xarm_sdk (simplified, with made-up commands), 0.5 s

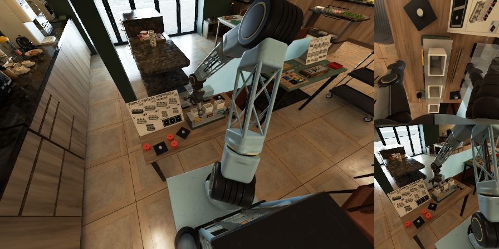R 669 -92 209, 5 -1 -100, 99 12 5, 152, tips 0 -89 177, 30 124 157, 0 86 178, -30 125 157. Base. Camera 11 180 938, 57 -18 -80, -30 -96 0
arm.set_servo_cartesian([669.2, -92.2, 208.5, 177.3, 1.0, 97.1])
arm.set_gripper_position(847)
arm.move_thumb(0.0, -89.3, 176.6)
arm.move_index(30.3, 124.5, 157.2)
arm.move_middle(0.0, 85.8, 178.4)
arm.move_ring(-30.3, 124.6, 156.8)
base.move(0.0, 0.0, 0.0)

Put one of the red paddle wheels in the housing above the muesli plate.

arm.set_servo_cartesian([637.8, 6.9, 203.8, 176.6, 10.4, 106.6])
arm.set_gripper_position(650)
arm.move_thumb(0.0, -73.0, 175.6)
arm.move_middle(0.0, 64.4, 177.4)
arm.move_ring(-30.3, 124.8, 156.6)
